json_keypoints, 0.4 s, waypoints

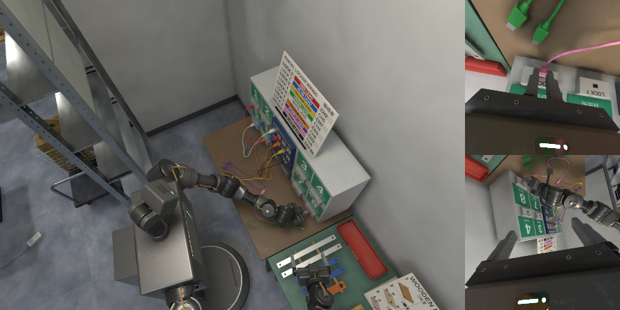R 540 -171 399, 18 80 -57, -98 22 0, 110. L 671 96 66, 66 11 -75, -16 99 1, 15. Base. Camera 308 -339 1643, 5 50 -86, 96 -26 -10
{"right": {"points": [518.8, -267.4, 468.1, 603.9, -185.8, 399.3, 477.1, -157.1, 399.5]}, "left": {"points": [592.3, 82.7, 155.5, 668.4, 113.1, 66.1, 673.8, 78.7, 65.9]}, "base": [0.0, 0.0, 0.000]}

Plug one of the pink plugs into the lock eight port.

{"right": {"points": [519.2, -266.9, 468.3, 604.3, -185.4, 399.3, 477.4, -157.2, 398.8]}, "left": {"points": [598.5, 83.3, 156.8, 675.8, 106.4, 67.4, 679.0, 86.6, 67.2]}, "base": [0.0, 0.0, 0.001]}
